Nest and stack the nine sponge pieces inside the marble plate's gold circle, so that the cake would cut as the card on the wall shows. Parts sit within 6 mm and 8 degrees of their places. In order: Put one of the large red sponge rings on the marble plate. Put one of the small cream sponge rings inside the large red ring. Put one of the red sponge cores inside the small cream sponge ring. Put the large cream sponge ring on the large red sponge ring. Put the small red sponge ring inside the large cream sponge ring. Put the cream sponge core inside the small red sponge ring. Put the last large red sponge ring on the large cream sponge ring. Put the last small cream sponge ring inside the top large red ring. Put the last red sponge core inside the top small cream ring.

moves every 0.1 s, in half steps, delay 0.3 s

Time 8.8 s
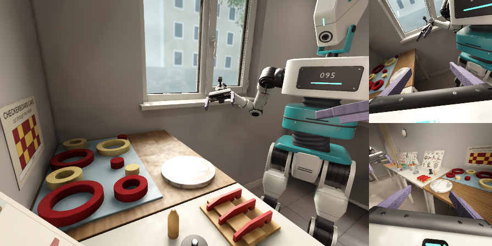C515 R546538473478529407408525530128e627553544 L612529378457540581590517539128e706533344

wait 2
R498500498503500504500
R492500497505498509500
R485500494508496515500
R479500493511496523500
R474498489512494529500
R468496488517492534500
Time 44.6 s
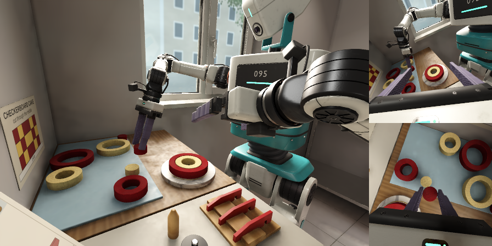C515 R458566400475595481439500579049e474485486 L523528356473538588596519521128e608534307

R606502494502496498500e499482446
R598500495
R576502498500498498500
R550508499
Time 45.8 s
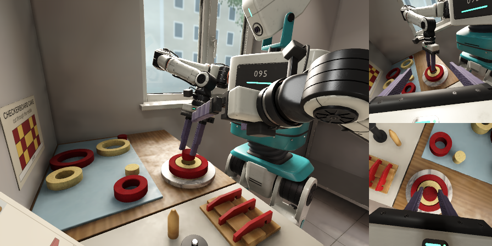C515 R503569396476595480434500576049e473483465 L523528356473538588596519521128e608534307

R500504500
R500512500
R500520500
R500526500
R500526500
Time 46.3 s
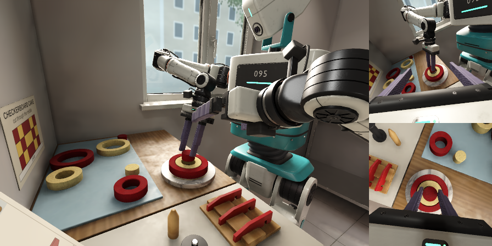C515 R503570396476595480434500576049e473483465 L523528356473538588596519521128e608534307

R500520500e499506494
R500514500
R500508498
R500504500500500500515
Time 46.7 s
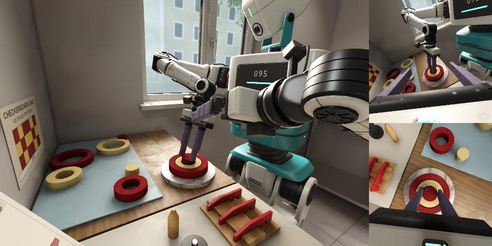C515 R503575396476595480434500576049e473486463 L523528356473538588596519521128e608534307

R500500500500500500508
hold
hold
R500500500
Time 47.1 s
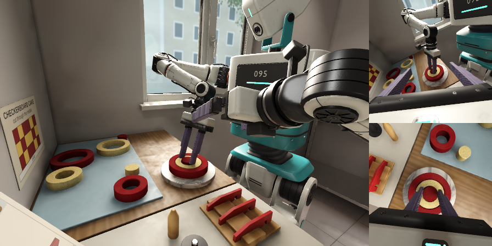C515 R503577396476595480434500575049e473487462 L523528356473538588596519521128e608534307

hold
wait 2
R500492500
R496484503500500500489
R481474507500502500500
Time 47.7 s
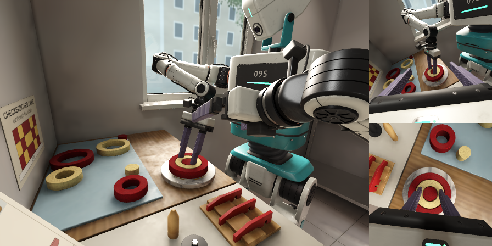C515 R503577396476595480434500576057e473487462 L523528356473538588596519521128e608534307

R462468515500504500500
R435474525498508500500
R414488534498510500500e504498588
R402498540500510500500
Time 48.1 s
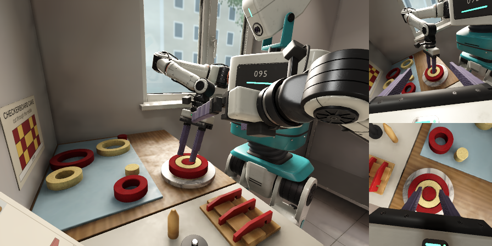C515 R502574397476595480435500576057e473485465 L523528356473538588596519521128e608534307

R398500540500510502500
R396500540500512502500
R396500540500512502500
R396500540500512502500
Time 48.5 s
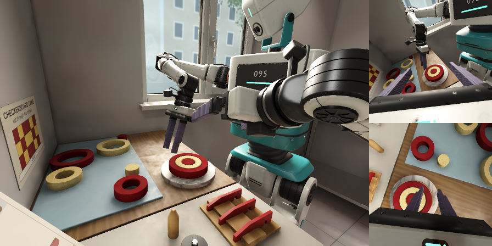C515 R484570404475595481440501580046e474485484 L523528356473538588596519521128e608534307

R396500540500512502500e513506539
R396500540499512504500e512504531
R398500540499512504500
R400500540500510502500
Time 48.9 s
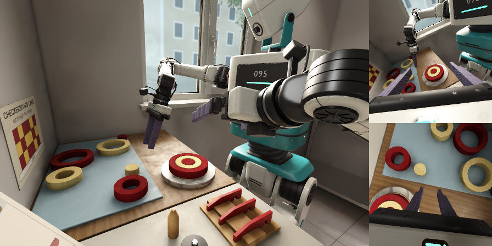C515 R461571414473595483447500585046e477489498 L523528356473538588596519521128e608534307

R404500537500510502500
R421502529500508502500
R444508522500506502500
R471514512
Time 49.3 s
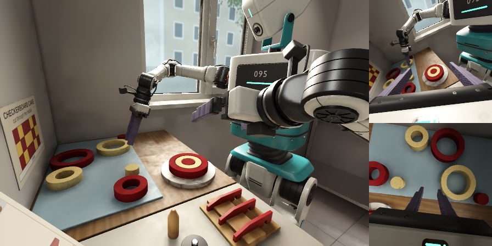C515 R439571423471594485455500589046e480491504 L523528356473538588596519521128e608534307

R490518503500502502500
R498514500
R500508500
hold
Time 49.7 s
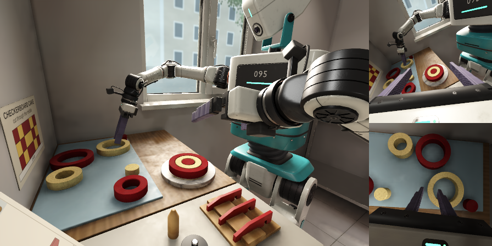C515 R426572428470594486459500591046e479492503 L523528356473538588596519521128e608534307

hold
hold
R494502497
R489508493
